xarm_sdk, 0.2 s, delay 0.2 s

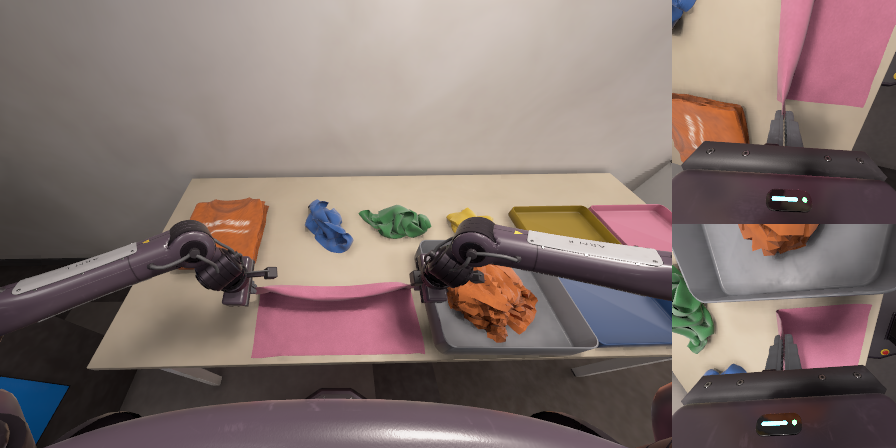R 427 -229 132, 26 0 -97, -97 0 -26, 2. L 418 231 132, 25 0 -97, -97 0 -25, 2. Base. Head 0 50. Camera 132 0 755, 64 0 -77, 0 -100 0
right.set_servo_cartesian([427.3, -228.8, 131.7, -165.1, -0.2, -90.2])
right.set_gripper_position(19)
left.set_servo_cartesian([418.2, 231.3, 132.1, -165.8, 0.2, -89.7])
left.set_gripper_position(19)
base.move(0.0, 0.0, 0.0)
head.move(0.0, 50.1)

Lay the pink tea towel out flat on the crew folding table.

right.set_servo_cartesian([379.4, -232.8, 102.0, -161.0, 0.1, -90.2])
right.set_gripper_position(0)
left.set_servo_cartesian([370.9, 227.2, 104.3, -161.7, 0.3, -89.7])
left.set_gripper_position(0)
